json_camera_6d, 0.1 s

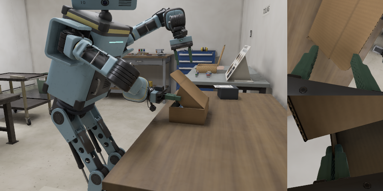R 162 12 1082, 92 14 -36, 39 -28 88, 3. L 211 -175 1212, 18 98 4, -97 17 14, 57. Base. Camera 378, -1 -97 -23
{"right": {"position": [0.162, 0.012, 1.082], "rotation": [-0.027, 0.950, 0.310, 0.391, -0.276, 0.878], "gripper": 0.003}, "left": {"position": [0.211, -0.175, 1.212], "rotation": [-0.134, 0.060, -0.989, -0.975, 0.172, 0.142], "gripper": 0.057}, "base": [0.000, 0.000, 0.000]}

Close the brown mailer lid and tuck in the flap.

{"right": {"position": [0.162, 0.012, 1.082], "rotation": [-0.030, 0.950, 0.312, 0.392, -0.276, 0.878], "gripper": 0.003}, "left": {"position": [0.210, -0.162, 1.178], "rotation": [-0.230, 0.135, -0.964, -0.965, 0.098, 0.244], "gripper": 0.059}, "base": [0.000, 0.000, 0.000]}
